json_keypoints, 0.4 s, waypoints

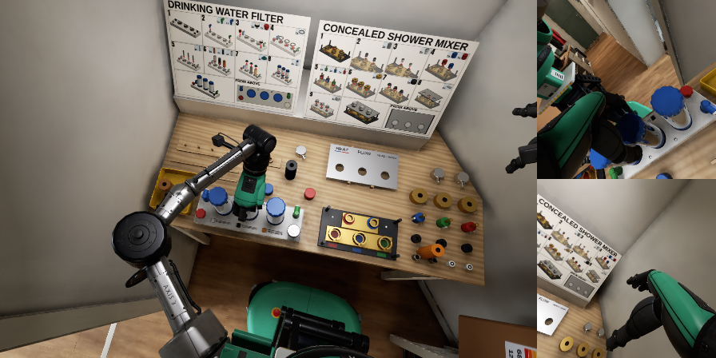R 585 -208 466, 21 0 -98, 98 0 21, 96, tips 15 -12 123, 21 106 124, 4 106 125, -13 107 122, -28 104 102. L 399 317 175, 0 0 -100, 100 -4 0, 67, tips 15 -6 124, 23 -87 125, 6 -88 125, -10 -41 65, -21 -39 59. Base. Camera 204 191 1023, 30 9 -95, 25 -97 -1
{"right": {"points": [560.4, -207.7, 583.1, 528.4, -208.1, 453.7, 641.9, -208.1, 477.6], "thumb": [15.0, -12.0, 123.1], "index": [21.1, 105.7, 124.2], "middle": [4.0, 106.2, 125.3], "ring": [-12.5, 106.7, 121.6], "little": [-28.1, 104.4, 102.2]}, "left": {"points": [399.4, 317.3, 295.1, 442.3, 315.1, 174.9, 355.7, 318.2, 175.2], "thumb": [15.3, -5.7, 124.1], "index": [23.4, -87.0, 125.4], "middle": [6.3, -87.7, 125.4], "ring": [-10.3, -40.8, 65.4], "little": [-21.2, -39.4, 59.2]}, "base": [0.0, 0.0, 0.000]}

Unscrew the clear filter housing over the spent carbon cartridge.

{"right": {"points": [560.8, -207.2, 583.0, 528.7, -207.6, 453.7, 642.2, -207.6, 477.5]}, "left": {"points": [400.3, 316.0, 295.2, 438.3, 314.9, 175.0, 361.1, 317.4, 175.3], "thumb": [15.3, -12.7, 124.2], "index": [23.4, -81.0, 125.4], "middle": [6.3, -81.7, 125.4], "ring": [-10.3, -40.8, 65.6], "little": [-21.5, -39.4, 58.5]}, "base": [0.0, 0.0, -0.001]}
